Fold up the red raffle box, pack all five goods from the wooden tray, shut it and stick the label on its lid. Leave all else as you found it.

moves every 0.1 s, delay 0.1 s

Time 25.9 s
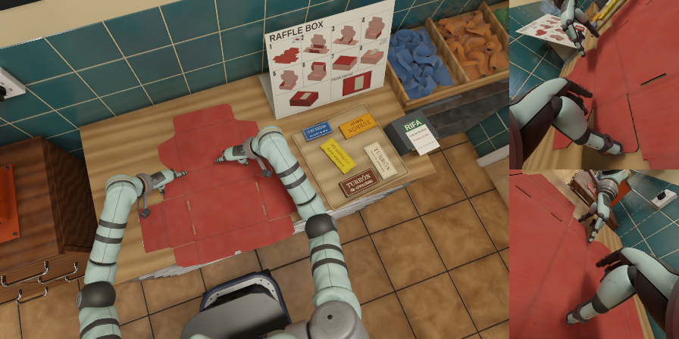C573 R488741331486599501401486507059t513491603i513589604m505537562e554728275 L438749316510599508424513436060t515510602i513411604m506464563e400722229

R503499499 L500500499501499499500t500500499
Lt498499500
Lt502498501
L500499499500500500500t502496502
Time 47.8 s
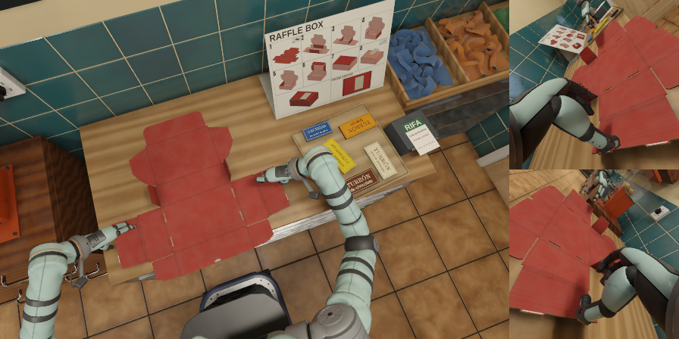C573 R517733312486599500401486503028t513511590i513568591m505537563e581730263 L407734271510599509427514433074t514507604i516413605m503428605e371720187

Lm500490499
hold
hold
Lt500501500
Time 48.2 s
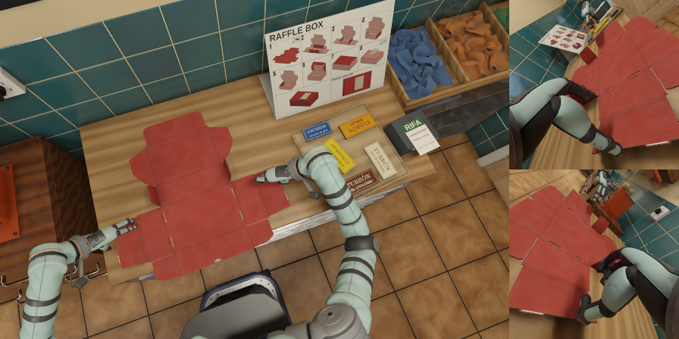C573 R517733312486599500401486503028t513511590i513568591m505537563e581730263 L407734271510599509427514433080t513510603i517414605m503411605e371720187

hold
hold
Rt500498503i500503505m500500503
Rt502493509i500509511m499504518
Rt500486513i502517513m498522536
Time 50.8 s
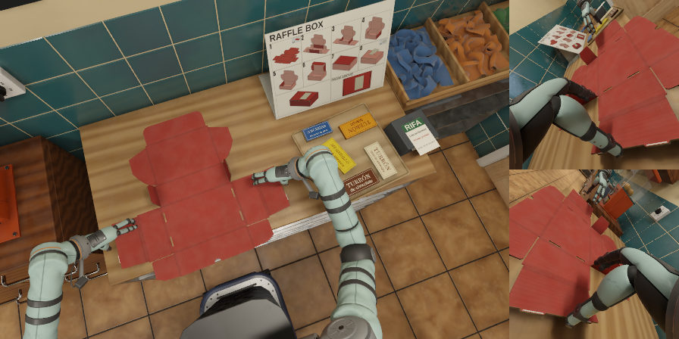C573 R517733312486599500401486503080t513489603i518589604m503590605e575723255 L407734271511599509427514433080t513511603i517414605m503411605e378713184

Re494491495 Le507493499
R500498499e496493496 Le505494500
Re498495498 L501498499
hold
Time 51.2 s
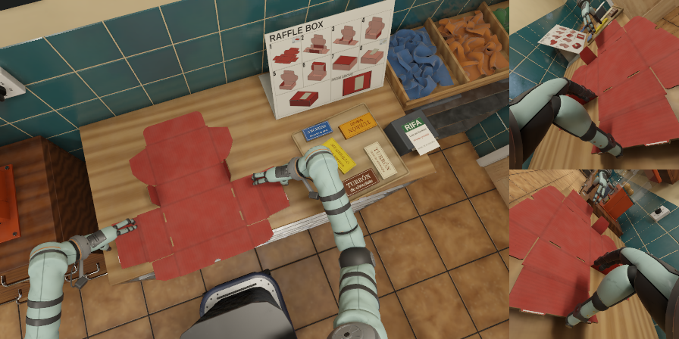C573 R517733312486599500401486503080t513489603i518589604m503590605e573719252 L407734271510599509427514433080t513511603i517414605m503411605e382709183

L500498499
hold
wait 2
Le494492500
L501498499e484480498
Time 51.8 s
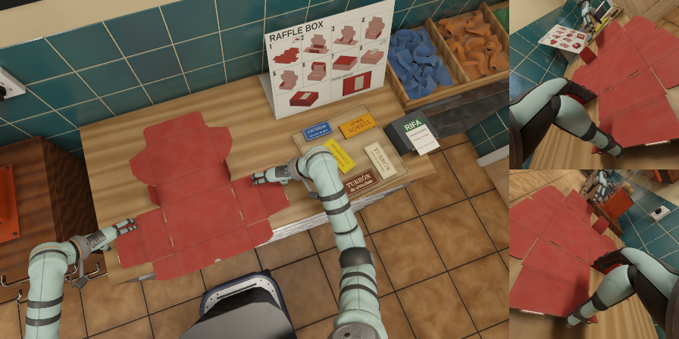C573 R517733312486599500401486503080t513489603i518589604m503590605e573719252 L407734271510599509427514433080t513511603i517414605m503411605e382709183

Le479472498
Le480470500
R495498498500499499500t500503501i500492501m500496500 L505498497501499500500t500496501i500502500m500504500e484474497
R477499495500494496500t500505501m500495500 L523497488503493498500t500491501i500508500m500510500e492490486
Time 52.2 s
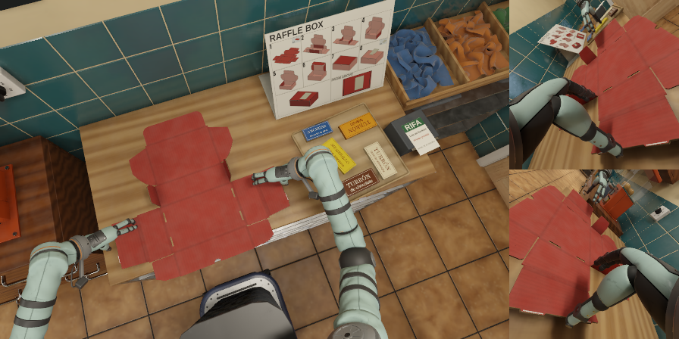C573 R517733312486599500401486503080t513489603i518589604m503590605e573719252 L407734271510599509427514433080t513511603i517414605m503411605e374698182

R460501491501490494500t500504501m500495500 L539497480505487496500t499489501i500509500m500512500
R454501490501490493500t500505500m500495500 L545497477505485496500t499487500m500512500
R455503491501491494500t500506501i500496501m500498500e467496514 L547496476505486496500t500488500i500507499m500512500e513524479
R457507493501493496500t500501500i499500500e464498508 L547497478506486496500t500488500i500509499m500512500e524536480
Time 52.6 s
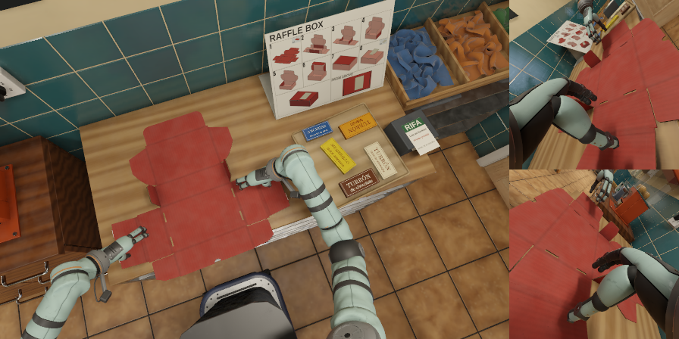C573 R502734309495600499401495491075t513494604i518581605m503584605e565717258 L421734264511598516440520423064t513500605i517424606m503422605e372698173

R457511494501495497500t500501500i500501500m500498500e464499505 L546499481507485496500t500494500i500509500m500505500e535545482
R458514496500497498500i500502500e465499502 L544501485507484497500t500495500i500505500m500505500e546549483
R461517497500499500500t500501500 L542504488507484497500t500495500i500503500m500502500e557549482
R466519497 L540505490507484498500t500501500i500501500m500501500
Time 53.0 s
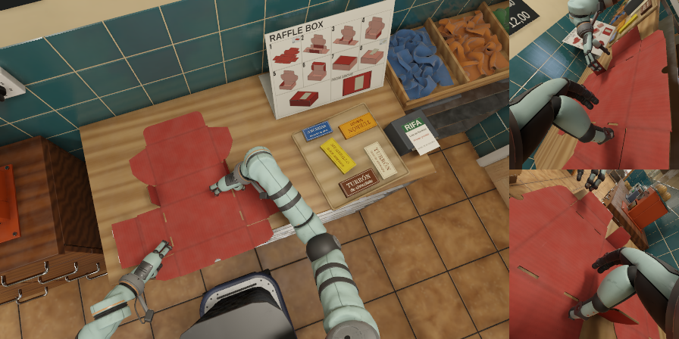C573 R482740307501600499402500482071t513497605i518581605m503582605e549716260 L442734256512595528460531414044t513490604i517433605m503432605e387717165

R474520497e483498499 L539507492507484499500t500497500i500503500m500501500
R486519499e495498501 L538508494508485499500t501485497i500511498m500506498
R497516500 L538510496508485499500t500498500i500501500m500501500
R501508500 L537511496508484499500t500502500i500497500e560507479
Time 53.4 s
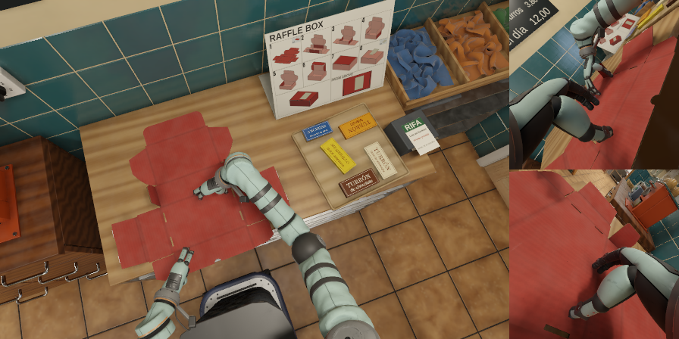C573 R470749306501600499402500482071t513498605i518581606m503581605e541715260 L459737253507591541483542411036t513485604i517437605m503435605e417733154

L533514497507486499500e542501485
R502507500 L518523501e516499492
Rm500501502 L504528503e499499496
L498524503e495500499
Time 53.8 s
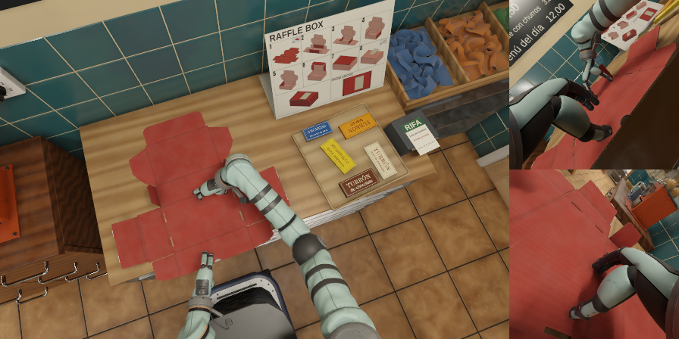C573 R470749306499600500402499482070t512498605i518581606m503580604e540715260 L472744252500587550501550413038t513486604i517435605m503435605e436734148

L496516506500500500500e496501503
Rm500502502 L494507515e495503513
Rt501501500 L493496521e495504520
Rm501502502 L493480517e497504519
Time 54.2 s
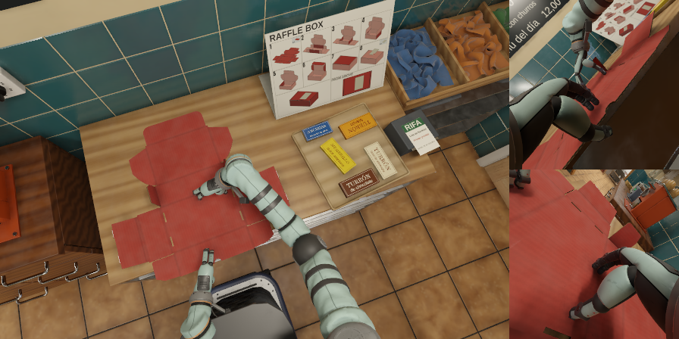C573 R470749306499600500402499482070t512497604i518581606m503580605e541716260 L470752257500587550501550413039t513486604i517435605m503435605e433735152

L494468514499500500500e498503520
L494468518497500500500t499494500e493503533
Rm502502501 L493472524494500500500t499491500e487502545
L491479531492500500500t499487500e485500552
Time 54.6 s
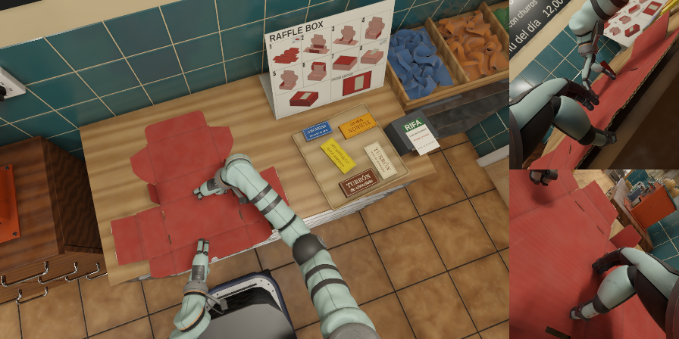C573 R470749306499600501402499483070t511498604i518581606m502581606e541715260 L467740263500588547501547412049t513497604i517434605m503435605e430736165

Rt504501501 L489486535491500500500t499485500e484495554
Rm503501501 L489493534491500500500t499486500e481491551
L488499532491500501500t499485500e478487546
L488505529493500501500t500485499e480486536
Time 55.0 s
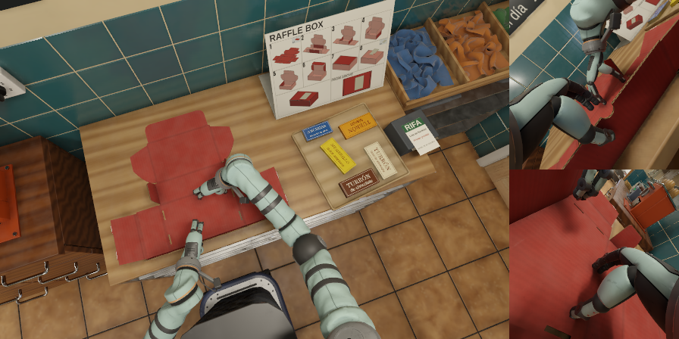C573 R470749306498600500402499483070t512498605i518581606m503582605e541716260 L464736275500593536501536407045t513492604i517434605m503435605e425734182

Rt501505500i500497500m501499500 L490508525496500500500t500486499e487490523
Rt501513501i500492501m500496500 L492511519498500500500e492494513
Rt501520500i500488501m500494500 L494512513t499490499
Rt501517501i500491501 L495511509
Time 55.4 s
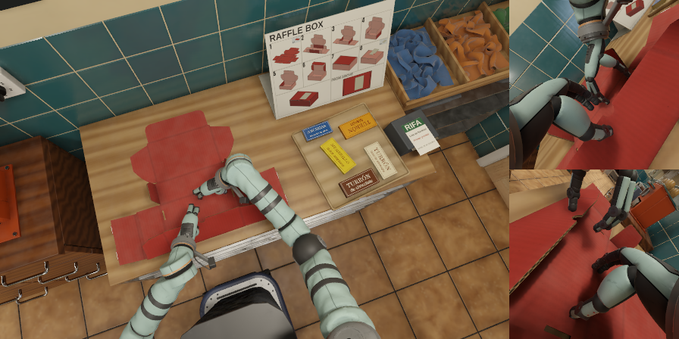C573 R470749306499600500402499483068t511499605i518578606m503582605e541716260 L460740285500596529501529404040t514488605i517434605m503435605e419730194

Rt502510500i500495500m501496500 L496512508
Rt503503500i500499500m501500500 Lt498488498
Rt503500500i500501500m500502500
Rt503498500i500502500m500503500 Lt498488498
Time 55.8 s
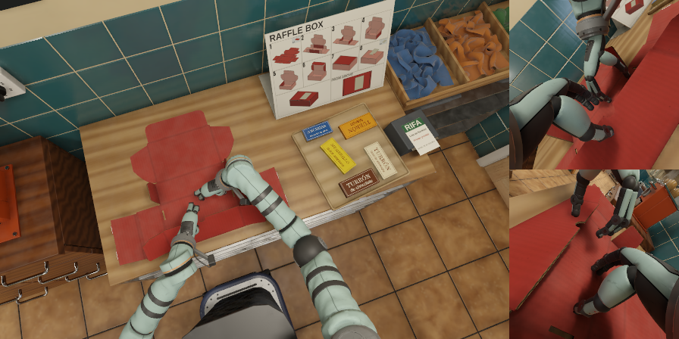C573 R471749305499600500402500482059t510504605i517575606m504576605e541715260 L460740286500596528501528404040t513487605i517434605m503435605e419729195

Rt502498500i500503500
Rt502496500i500504499m500502500 L497505502502501500500t498491499i500496500m500496500
L500494489503503500500t497495500i500494500m500493500
Rm500501500 L503484478502503500500t497498500
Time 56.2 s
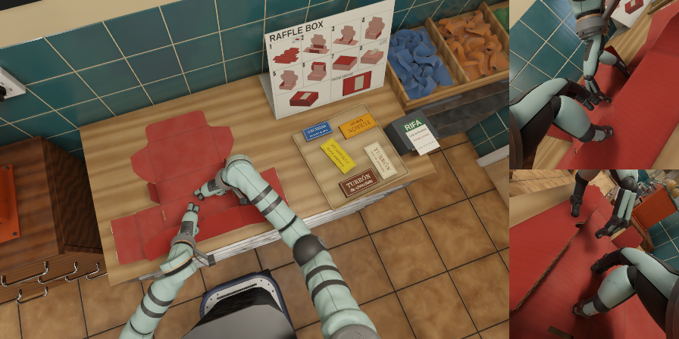C573 R470749305499600500402499482060t511504605i518575606m504579605e541715260 L460740285500596528501528404040t514486604i517434605m503434605e419730194

Rt501497500i500503500 L504486474498502500500t497502500
L501494472494501501500t498504500
L491501470491501501500t499505500e498504482
Rt500497500 L479507471491502501500t499506500e486501479
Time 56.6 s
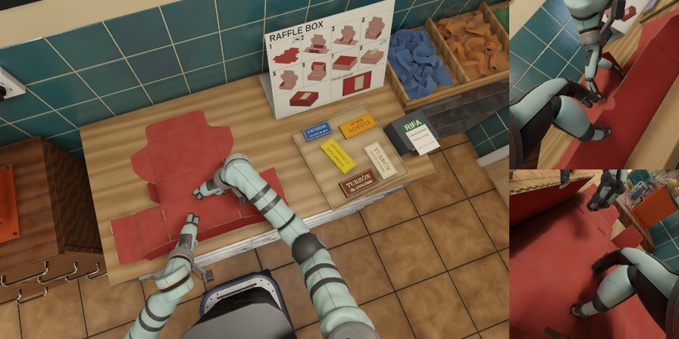C573 R470749306500600500402500482064t513502605i518578606m505578604e541715260 L460736274501597525498525403044t511486604i517429605m503428605e420732188

Rm499502501 L470511479491506501500t501506500e473496481
L466513487492510501500t502505500
L465514490492511501500
L465514490492511501500
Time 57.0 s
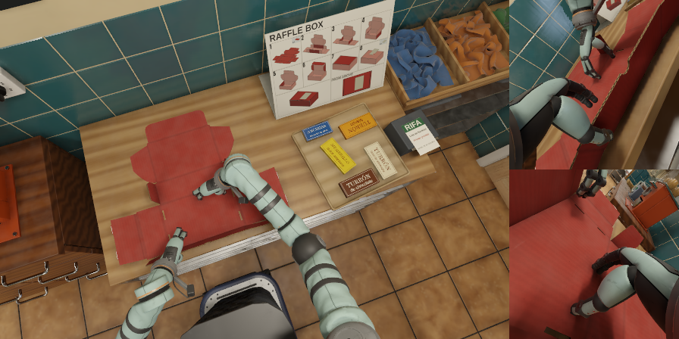C573 R470749306500600500402500482064t513502605i518579606m504578605e541716260 L447741264501599511487511402051t512492604i517429605m503428605e405729178

L467516490492511502500
L470515496493511502500
L477507512496511501500
L486499524498513500500
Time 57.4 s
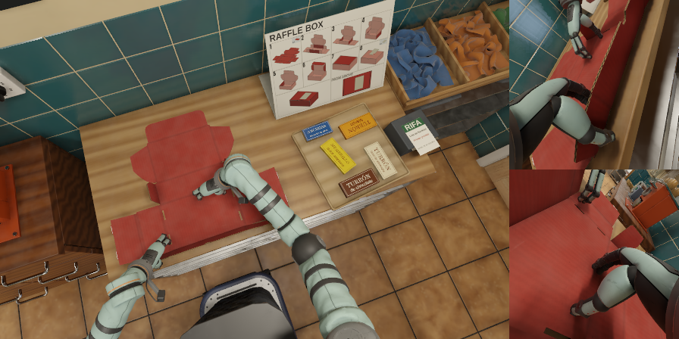C573 R470749306500600500402500482064t513501605i518580606m504578605e541716260 L432748261500600501470501405053t513493604i517429605m503428605e393721177

L496496523499515500500
L503495519500516500500
L507494517500517500500
L510494516500517500500
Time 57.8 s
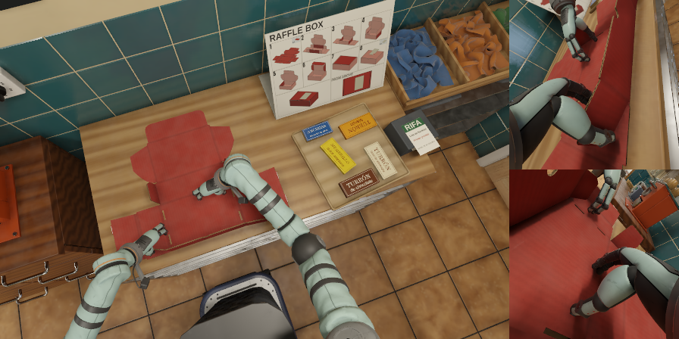C573 R470749306500600500402500482065t513501605i518580606m504578605e541716260 L431747270500600500448500414053t513494604i517429605m503428605e389716187

L514495515500517500500
L517496513500517500500
L518497511498517499500t500498501e508496523
L520498508496516497500
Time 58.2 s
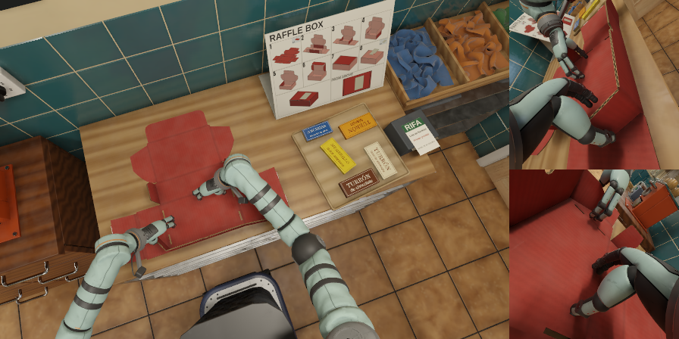C573 R470749306500600500402500482065t513501605i518580606m504577605e541716260 L437745276500600500428500431053t513494604i517429605m503428605e391713198

L521499506494514495500
L522500504491512494500t500498500
L523500502488508492500
L524501498486504491500
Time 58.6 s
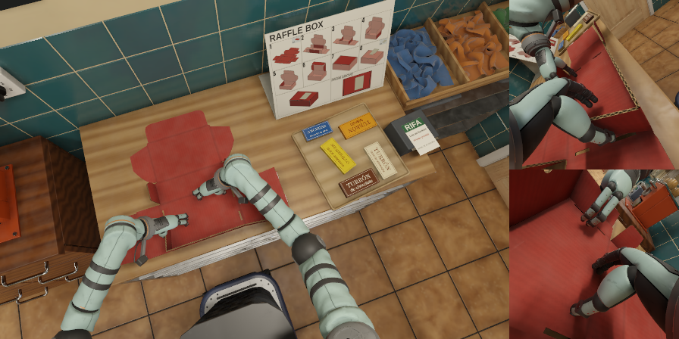C573 R470749306500600500402500482065t513501605i518580606m504577605e541716260 L445745278506599490416500446053t512494605i517429605m503428605e394711206

L524504493486501491500
L521504491487500492500
L512502494
L505500498498500499500
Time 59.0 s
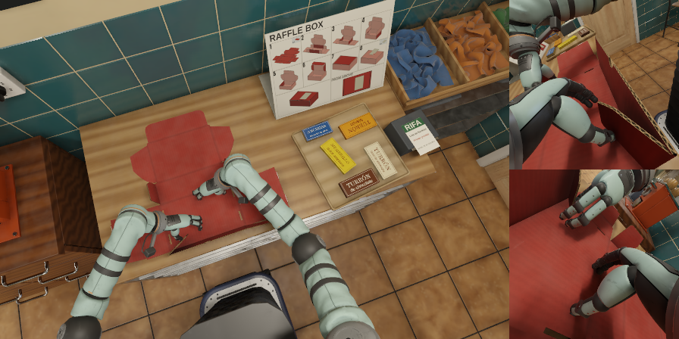C573 R470749306500600500402500482065t513501605i518580606m504578605e541716260 L455746274518593469414500449052t512493605i517429605m503428605e399710212

hold
Lt501499499
hold
Lt502499499
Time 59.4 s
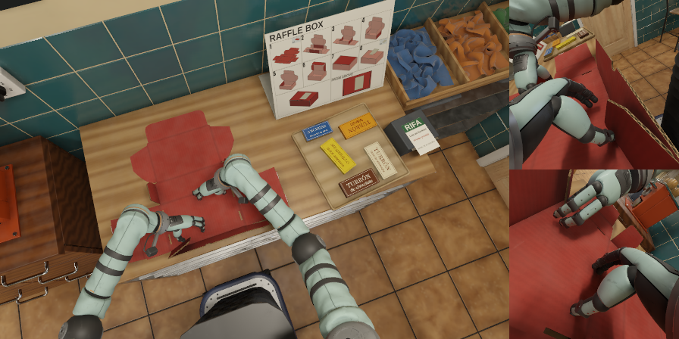C573 R470749306500600500402500482065t513501605i518580606m504578605e541716260 L456747274519593468414500450052t512493604i517429605m503428605e399711212

Lt502499500
hold
hold
L501500501t501500501
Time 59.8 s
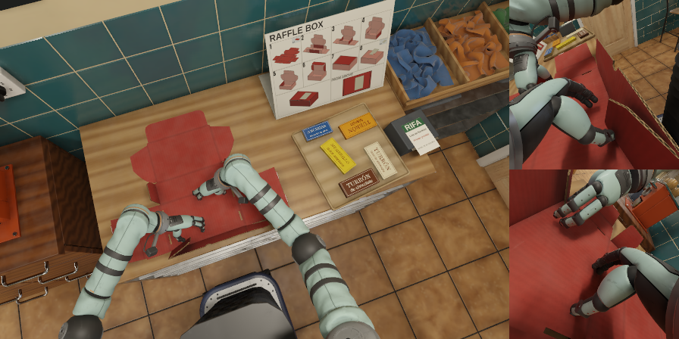C573 R470749306500600500402500482065t513501605i518580606m504578605e541716260 L456747274519593468414500450052t513493604i517429605m503428605e399711212

hold
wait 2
R505486495500501500500t500501500i500497500m499499501 L501499500t501501500i500498500m500499500
R508466490500503500500t500510500i500491500m499496501 L501499502501500501500t501508500i500493500m500493500
R512456486500508501500t501525498i500483500m500490499 L498498508506500504500t500515499i500487500m500488500
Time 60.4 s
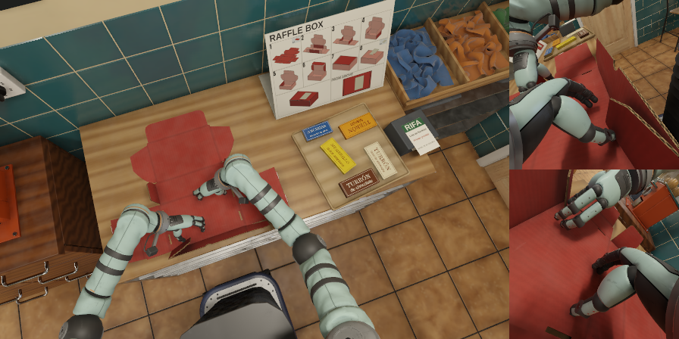C573 R470747305500600500402500483066t513500605i518579606m504579605e542716260 L456747274519593468414500450052t513493605i517428605m503428605e400711212

R517460482499513501500t502536493i499476498m500487498 L494497515512501506500t500518498i500490501m500487500
R520470482499515502500t500495499i500501500m500498500 L492498519514502508500t500515497i500493500m500492500
R522479485500516502500t499489501i500505500m500499501 L492499520514501508500t500509497i500497500
R522484486499518502500t499479502i501512500m500504501 L491501521514501508500t500499500
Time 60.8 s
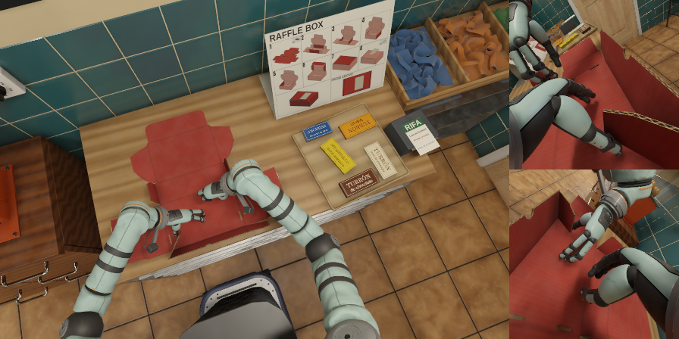C573 R478730298498600501400498503032t514522603i517563606m504569605e554718258 L453747282509598484413500451080t513512603i517415606m503414605e400710214

R522487486499518502500e519509486 L491503520513501508500t499495502
R522488486500517501500t500495500m500502500e518509486 L493509513509501505500
R523489484500517501500e519506487 L495514506505500502500
R524491480499517500500i500501500e521506485 L497510502t500498501
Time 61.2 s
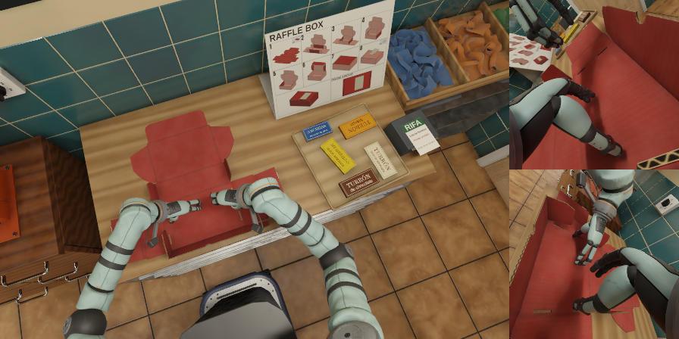C573 R487725292496600502405496530052t513507605i518571605m504571605e564722252 L449750291501600499412500453080t512509604i517414605m504414605e402711214

R526495478498517499500e521505484
R528501476498517498500e522506480 L499506500
R528509476498516497500e522508475 Lm498500501
R520525484498510497500
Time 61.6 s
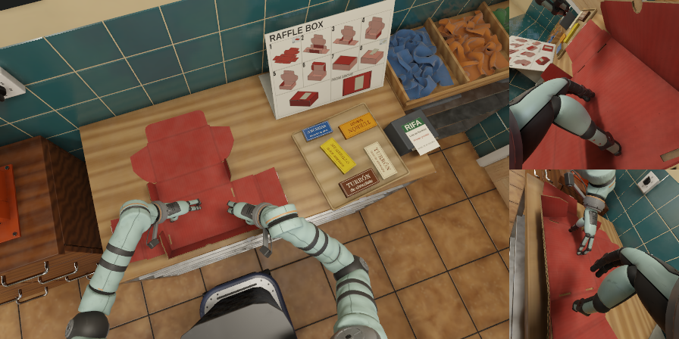C573 R499724281498600501416497554053t513506605i518572605m504572605e573725242 L449750291501600502412502452080t512508604i517414605m505414604e402711214

R511541494499505498500 Lm497500502
R504548501 Lt501499501i501500500
R500545507 Lm496500502
R498528522500496500500
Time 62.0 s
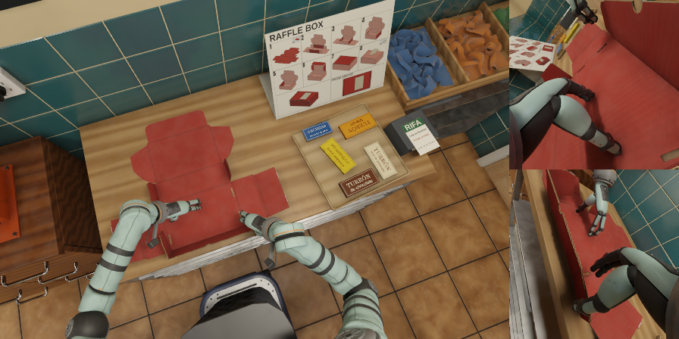C573 R503741279500600500420500560053t513506605i518572605m504572605e576730228 L449750291501600502412502453080t512508604i518414605m505414605e402711214

R495511534500492500500e494494523 Lt501498501i500499500m496500502
R491501529500488500500e492492528
R488496518500484500500e493491527
R485494512500482500500
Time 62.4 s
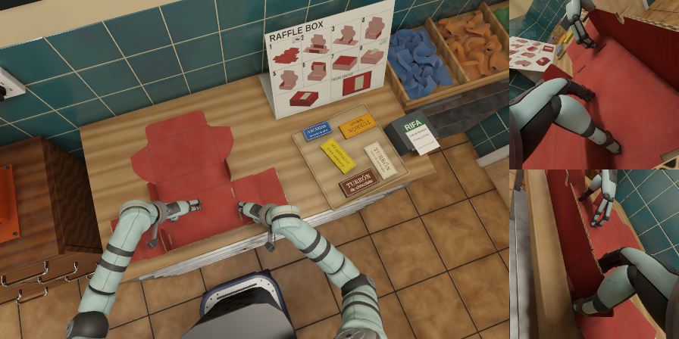C573 R501747289500600500414500550053t513506605i518572605m504572605e575727236 L449750291501600502412502453080t512507604i518414605m504414605e402711214

R482494509500482500500t499501500
R480494506500482500500 Lm496501501
R479495503500482500500
R479496500498483500500
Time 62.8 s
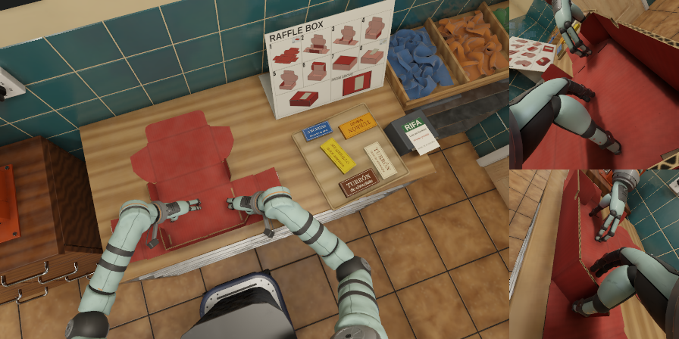C573 R493744293500600500402500521054t513505605i518572605m504572605e569722249 L449750291502600502412502453080t513507604i518414605m504413605e402711214

R479497496496483501500t500502500
R479499494493485501500
R480500492490487500500t500503500
R481501489487491499500e479493511
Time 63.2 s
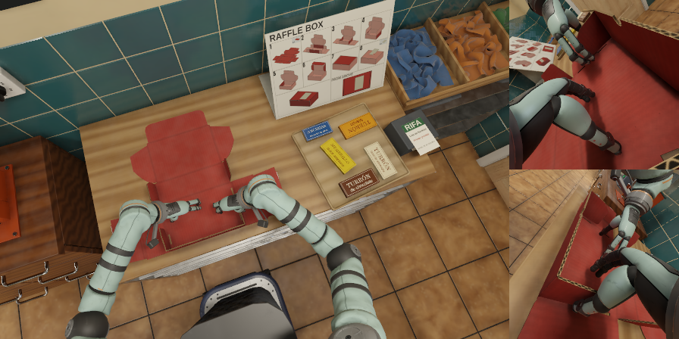C573 R483744291500600492400500496054t513506605i518572605m504572605e561718257 L449750291501600502412502453080t513508604i518414605m504413605e402711214

R482502486484495499500e479495508
R484504481483497499500e483498504
R487505479484499498500 Lm496501502
R493503487490500499500
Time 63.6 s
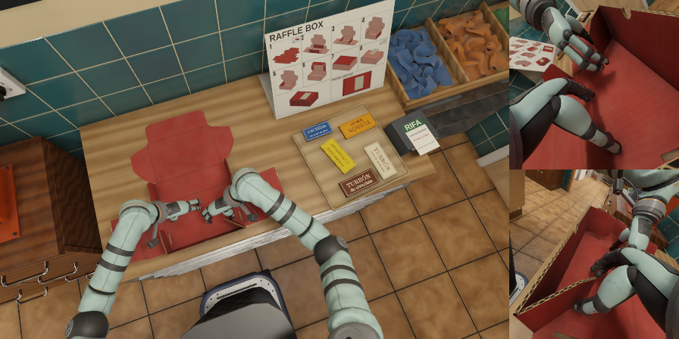C573 R477745284503596471401500488052t512507605i518572605m504572605e555717259 L449750291502600502412502453080t513508604i518414605m504413605e402711214

R498501495496501500500
hold
R501499501500500500500 Lm496502501
Rt501501499 Lt500499500
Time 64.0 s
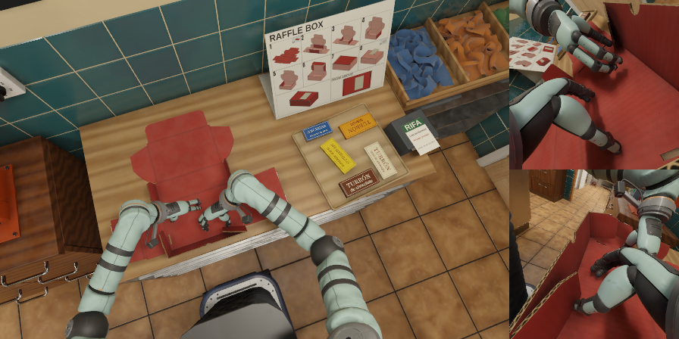C573 R475746280504593462401500489052t512507605i518572605m504572605e553717259 L449750291502600502412502453080t513507604i518414605m504413606e402711214

hold
R501498502501500500500t501503500i500497500m500497500 Lt500501499i500498499m495500501
R504490510507500501500t501506500i500491500m500492500 Lm495499501
R506479519512500502500t501506501i500489500m500490500 Lt500501500
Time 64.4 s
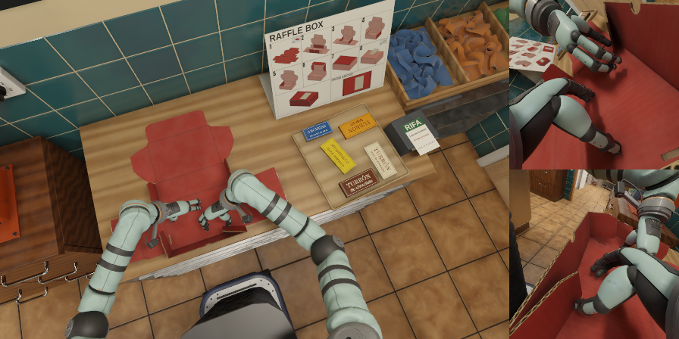C573 R475746281504593463401500489050t512508604i518572605m504571605e553717259 L449750291502600502412502453080t513508604i518414605m504413605e402711214

R506466519511500501500i500495500m500495500
R504459517508500501500t500504500i500496500m500496500 Lm496498501
R503466526505499503500t500504500m500498500e498483517
R504477537504497504500t500502500e492484515 L499505500
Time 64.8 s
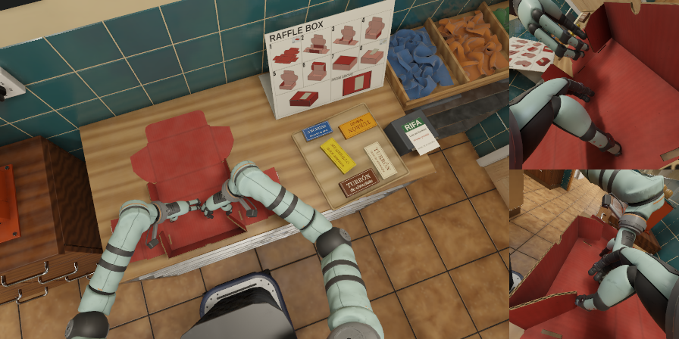C573 R477732289502598479401500489036t513514605i518563605m504563605e557711265 L449750291502600502412502453080t513509604i518412604m503413605e402711214

R504488543503496504500t501514497i500491498m500494498e488484514 L499500500t501501499
R505495546502496505500t500502500i500499500m500499500 L502494500t501502499m496497501
R505498546502496505500i500501500 L514491495
R505498545502496505500 L526491490m502500500
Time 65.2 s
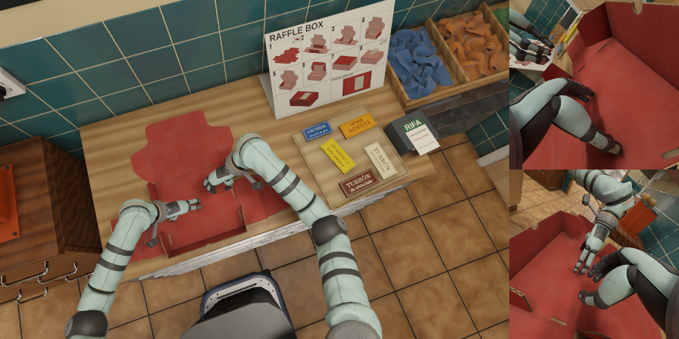C573 R479726311496598482402492482023t513522604i518558605m504559605e550701273 L450749291500600501412501452080t513509603i518412604m500410606e402711214

R505504540502497505500 L530496488t499500500m504501499e513506502
R505512533503498504500m500501500 L527502490
R503524518502498502500t500499500 L516507494m502501499
R501532505 L504510498
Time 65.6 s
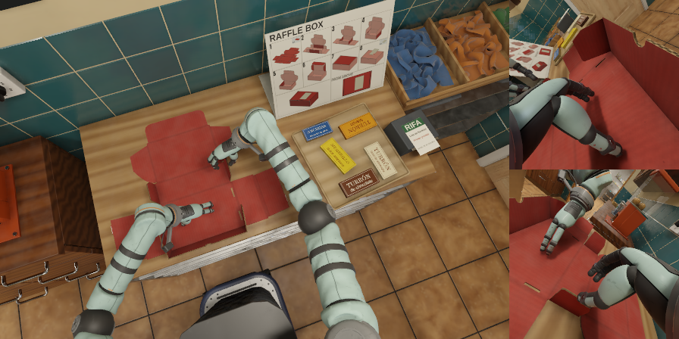C573 R481729326490598483403486478029t513519604i518561605m504560605e541693278 L461748287500600500412500452080t513510603i518412604m503411605e406713214

R499522500 L499511499
L499512498
L500512499
R501500500 Lm500501502
